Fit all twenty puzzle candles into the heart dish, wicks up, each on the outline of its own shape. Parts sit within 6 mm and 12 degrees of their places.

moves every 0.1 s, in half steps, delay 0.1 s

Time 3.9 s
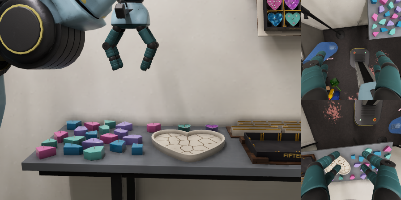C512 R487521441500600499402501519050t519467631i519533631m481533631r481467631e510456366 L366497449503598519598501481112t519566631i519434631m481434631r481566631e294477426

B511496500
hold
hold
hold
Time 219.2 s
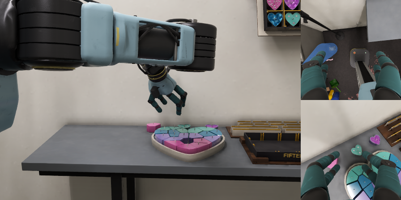C512 R512564510531582548584500446051t519467631i519533631m481535631r481465631e517510411 L368497452503598519598500481112t519566631i519434631m481434631r481566631e297477431

R427548557492468505500
R459542528495482503500
R482524509
hold
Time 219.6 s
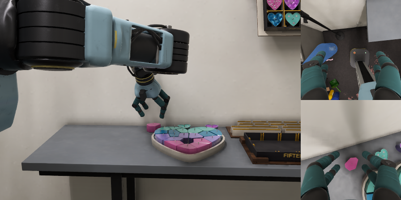C512 R497571522517587547594500465051t519467631i519533631m481535631r481465631e505513422 L368497452503598519598500481112t519566631i519434631m481434631r481566631e297477431

hold
hold
hold
hold
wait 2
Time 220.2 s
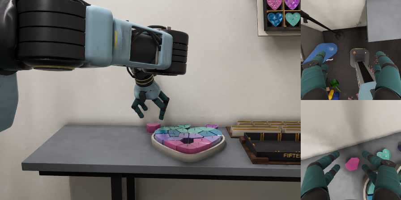C512 R497572522517587547594501466051t519467631i519533631m481535631r481465631e505513423 L368497452503598519598500481112t519566631i519434631m481434631r481566631e297477431

R501500497
hold
hold
R501498497
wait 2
R501516497t500502500i500497500m500497500r500504500
R501534494t500509498i500487498m500487498r500513498
R501544494t500503499i500496499m500495499r500505499
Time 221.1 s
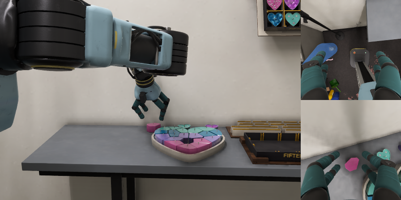C512 R497573522517587547594501466048t519468631i519532631m481534631r481466631e504514423 L368497452503598519598500481112t519566631i519434631m481434631r481566631e297477431

R500538496t500509498i500486497m500485497r500514497
R498524497t500497501i500505501m500503501r500497501
R498510497
Rm500507501r500493501
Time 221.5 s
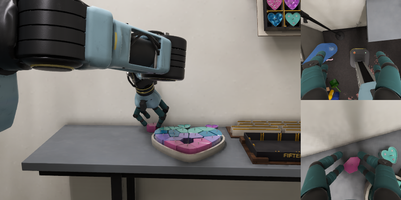C512 R498579522517587547594501466036t519473630i519525630m481526630r481474630e504516423 L368497452503598519598500481112t519566631i519434631m481434631r481566631e297477431

Rm500504501
Rt500499500m500502500r500498500
hold
Rm500493500r500507500
hold
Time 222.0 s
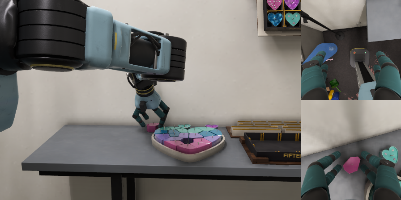C512 R498580522517587547594501466045t519469631i519531631m481531631r481469631e504517423 L368497452503598519598500481112t519566631i519434631m481434631r481566631e297477431

hold
hold
Rm500497500r500503500
Rm500496500r500505500
Rm500494499r500506499
Rm500493499r500507499
Rm500492498r500508498
Rm500491498
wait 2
R500486500
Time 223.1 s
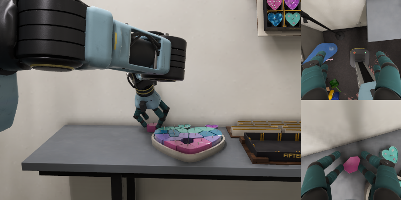C512 R498580522517587547594501466045t519469631i519531631m481525631r481475631e504517423 L368497452503598519598500481112t519566631i519434631m481434631r481566631e297477431

R500472500
R499454498
R500442493500502500500
R508442483500516500500
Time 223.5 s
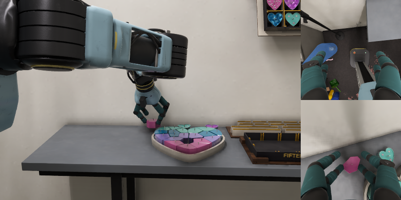C512 R497575522516587547594501466046t519469631i519531631m481525631r481475631e504515422 L368497452503598519598500481112t519566631i519434631m481434631r481566631e297477431

R517450471500534500500
R525466454500554500500
R533478439500570500500
R537486430500582500500
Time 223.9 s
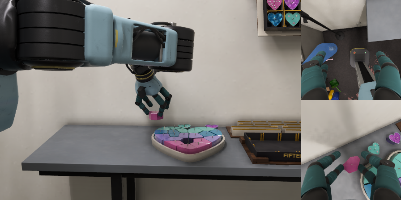C512 R501567517526587543585501447046t519469631i519531631m481524631r481475631e507512421 L368497452503598519598500481112t519566631i519434631m481434631r481566631e297477431

R538490425500588500500
R540494424500592500500
R540496424499594498500
R541498423497594499500
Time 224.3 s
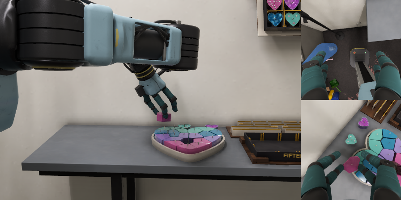C512 R507566505543587526548502413046t519469631i519531631m481524631r481475631e510511419 L368497452503598519598500481112t519566631i519434631m481434631r481566631e297477431

R540500421497594499500
R538502420497594499500
R535504420499594498500
R535502420499594498500
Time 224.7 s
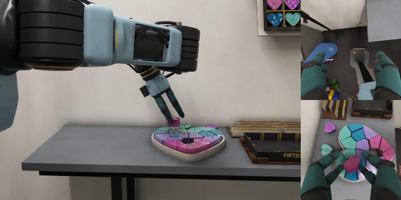C512 R515566492550587500496502400046t519469631i519531631m481524631r481475631e510511419 L368497452503598519598500480112t519566631i519434631m481434631r481566631e297477431

R535502420497592499500
R533502423497590499500
R530506430497584499500e505502492
R524508443498568501500e507492493
